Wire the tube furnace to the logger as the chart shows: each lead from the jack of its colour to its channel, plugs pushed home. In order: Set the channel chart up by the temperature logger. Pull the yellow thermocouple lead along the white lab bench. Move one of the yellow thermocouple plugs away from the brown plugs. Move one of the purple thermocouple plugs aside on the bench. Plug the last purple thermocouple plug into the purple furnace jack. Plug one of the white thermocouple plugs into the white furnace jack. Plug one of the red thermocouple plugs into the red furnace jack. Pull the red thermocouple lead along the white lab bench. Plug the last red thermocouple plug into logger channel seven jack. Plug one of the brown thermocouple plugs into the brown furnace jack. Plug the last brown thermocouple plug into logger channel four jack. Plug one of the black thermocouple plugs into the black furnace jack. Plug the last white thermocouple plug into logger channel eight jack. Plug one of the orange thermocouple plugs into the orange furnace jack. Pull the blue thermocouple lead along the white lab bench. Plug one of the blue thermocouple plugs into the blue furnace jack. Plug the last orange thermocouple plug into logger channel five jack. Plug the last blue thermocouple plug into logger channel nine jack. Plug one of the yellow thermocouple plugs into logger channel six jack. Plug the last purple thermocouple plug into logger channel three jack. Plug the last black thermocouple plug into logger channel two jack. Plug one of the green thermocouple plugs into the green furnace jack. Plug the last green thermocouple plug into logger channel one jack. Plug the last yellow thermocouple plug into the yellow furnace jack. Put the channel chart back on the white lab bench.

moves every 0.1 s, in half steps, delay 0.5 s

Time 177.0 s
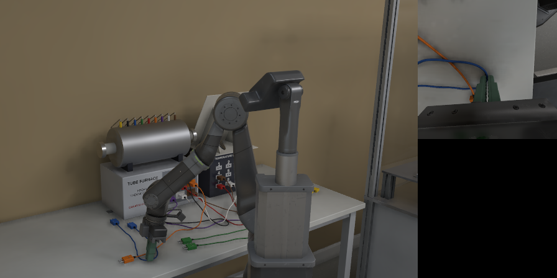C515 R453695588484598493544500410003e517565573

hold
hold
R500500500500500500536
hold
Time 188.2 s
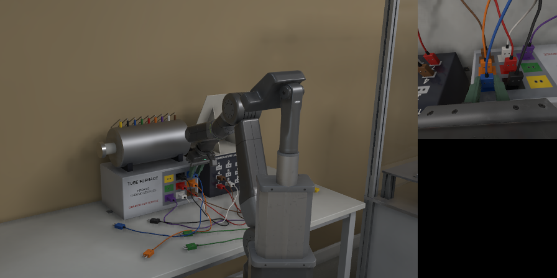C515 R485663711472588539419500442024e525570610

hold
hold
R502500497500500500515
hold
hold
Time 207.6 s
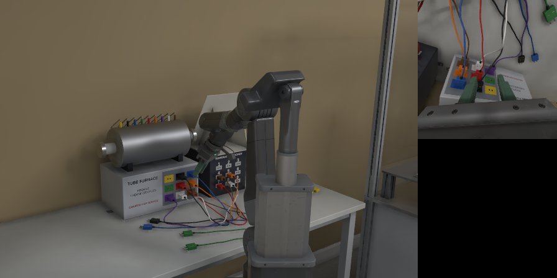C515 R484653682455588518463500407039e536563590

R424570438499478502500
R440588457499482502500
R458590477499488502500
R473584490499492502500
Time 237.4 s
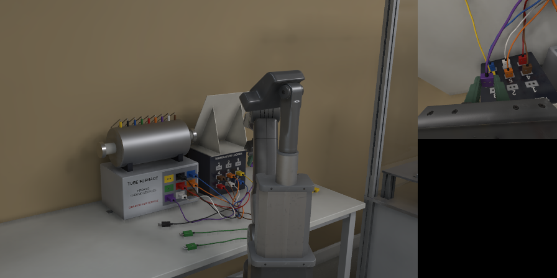C515 R547658735476587543413500451024e546574624

hold
hold
hold
R500498497
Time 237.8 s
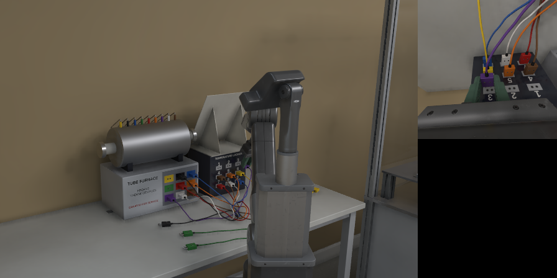C515 R542662744471587540419500442024e545580634

R497498498501500498500
R496498499
R496498499
R496498502
R495496504
R495496506
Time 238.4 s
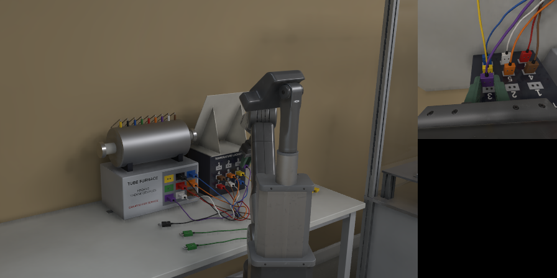C515 R542662744471587540419500442024e544580634

R495498506
R495500504
R496498502
R497496500502498501500
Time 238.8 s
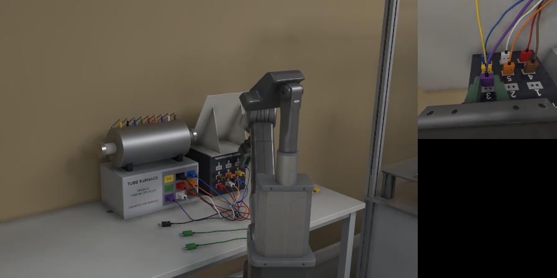C515 R540662745472587540419501442024e544580634

hold
hold
R497496500
R495496504
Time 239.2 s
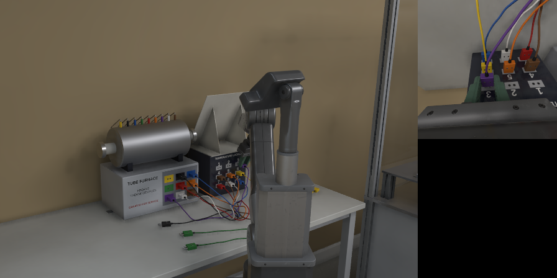C515 R540662746472587540419501442024e544581635

R493498507
R491498509
R491498509
R491498509
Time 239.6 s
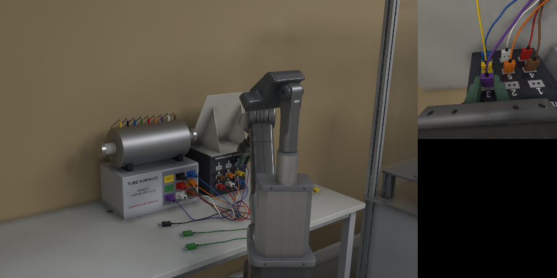C515 R540662746472587540419501441024e544581635

R490496510
R489498512
R489498512
hold
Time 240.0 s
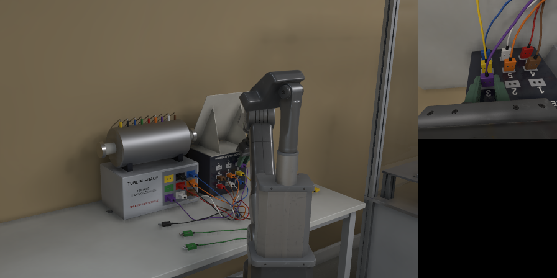C515 R539662748472587540419500441024e543582637

hold
R497498500
R500500493
R501500491
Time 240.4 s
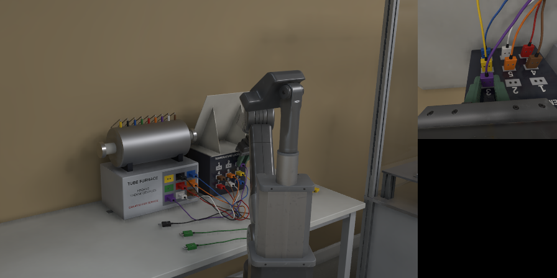C515 R538662749472588539419500441024e543583638

hold
hold
R500498497500500500500
hold
hold
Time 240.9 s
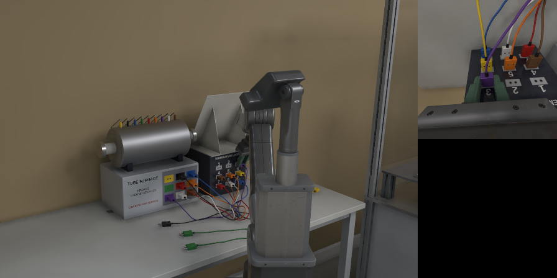C515 R538662749471587541419501441024e543582637

hold
hold
hold
R501498498
hold
R501498498500500500515
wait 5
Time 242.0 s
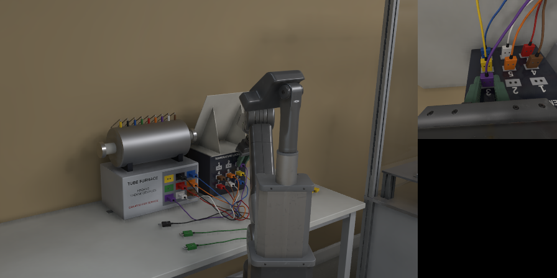C515 R538662749471586541419501442024e543582637

R501496496
R502486487500498500500
R501472474498492499500
R489458453498484499500
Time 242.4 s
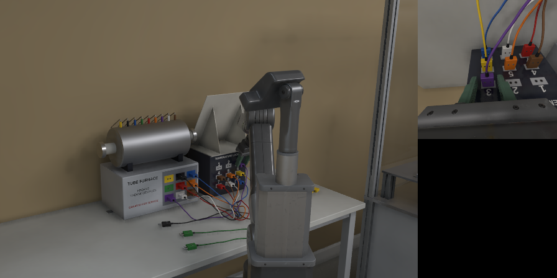C515 R538662749471587541419501442039e543582637

R473456431500474500500
R449462409502464501500
R430474395500458500500
R416488390498456499500
R412498392499458502500
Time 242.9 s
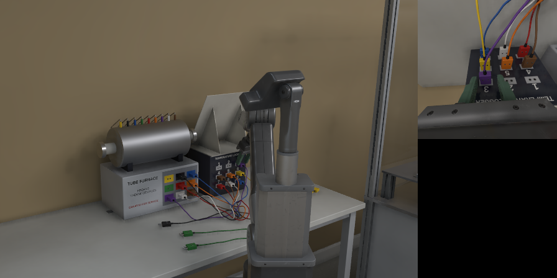C515 R538658744469587539422501437039e544579632

R411502394499458502500
R412502392499456502500
R411504391498456499500
R408504392498456499500
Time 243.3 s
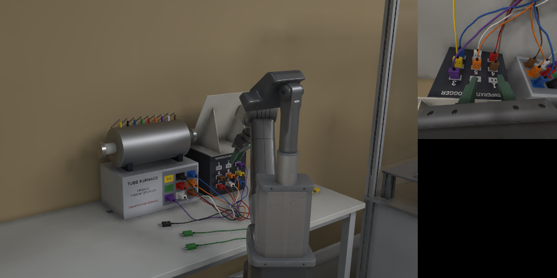C515 R524652723460587529443501418039e541571618

R404502394499456502500
R403500398499458502500
R405504399499458502500
R407514403498458499500
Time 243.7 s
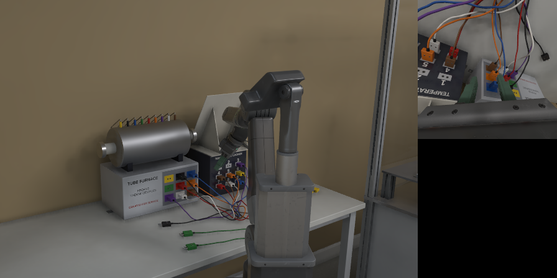C515 R506653701453587515471501404039e538566605

R411536411498462499500
R420560423499466502500
R439582444499472502500
R459592465499480502500
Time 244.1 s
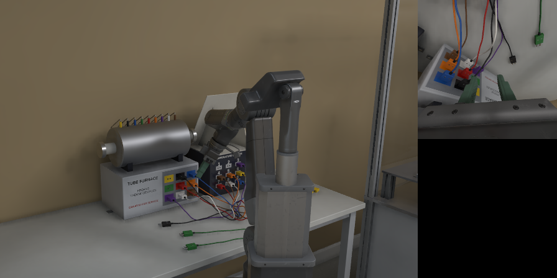C515 R485653679450587500502501400039e535564596

R472586480499488502500
R482570487500494500500
R489546492
R492528494500498500500
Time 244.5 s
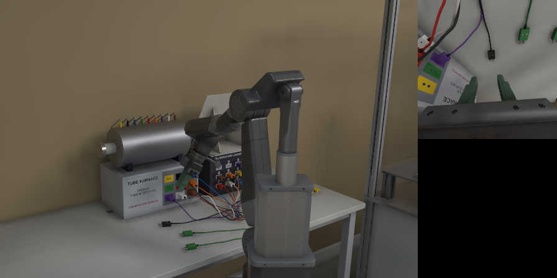C515 R469665663452587487527500404039e529565597

R498512496
hold
hold
hold
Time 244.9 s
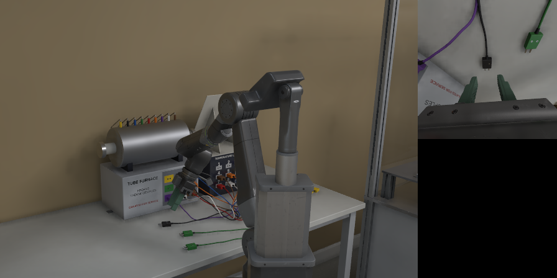C515 R464680660453587484533500405039e522569605

hold
hold
hold
R503500500
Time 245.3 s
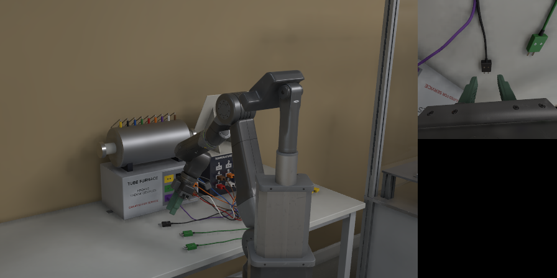C515 R464682660453587483533500406039e521569606

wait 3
R498502499500502500500
R498510499502504501500
R497520498502508501500
R495528496500510500500
R494534495500508500500
R494538495500508500500
R492534497
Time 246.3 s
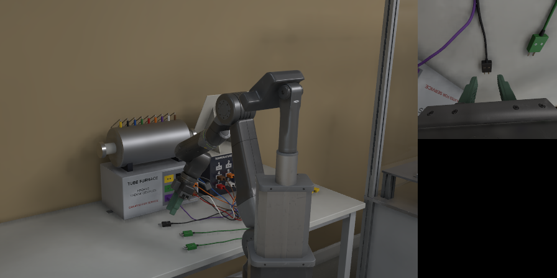C515 R463683660453587484532500405039e521569606

R494526498
R496516499
R500510497
R501504498
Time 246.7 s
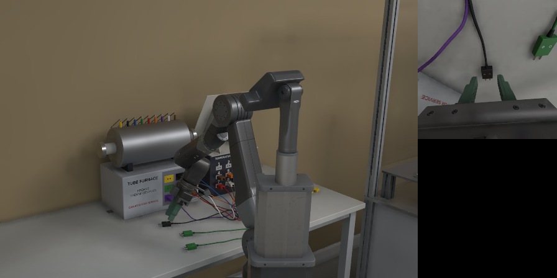C515 R462690659452587487526500403039e518571609

hold
hold
R501498498500500500461
hold
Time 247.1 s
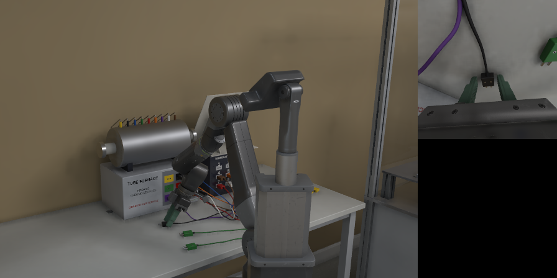C515 R460695659452587488525500403039e515573611

hold
hold
hold
hold
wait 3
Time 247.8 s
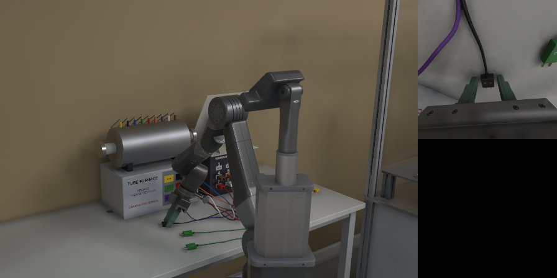C515 R460695659452587488525500403025e515573611

hold
R504486501
R509470501
R515444503502502501500
R521420505502504501500
R529398508500504500500
R533386512500506500500
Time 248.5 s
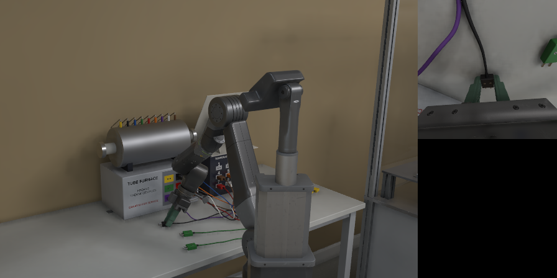C515 R461694659452587488525500403024e516573611

R547388524500510500500
R561398534499516502500
R577422551499526502500
R588446563500534500500
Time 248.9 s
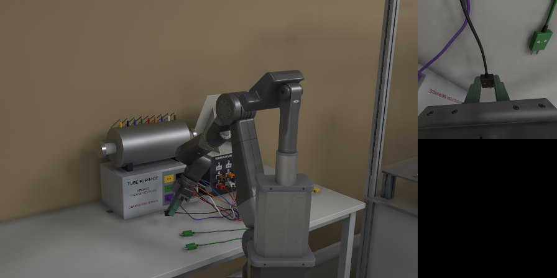C515 R465679660451587489523501403024e524567602

R594470575501538498500
R598484583501542498500
R598490586500544500500
R596490586500544500500
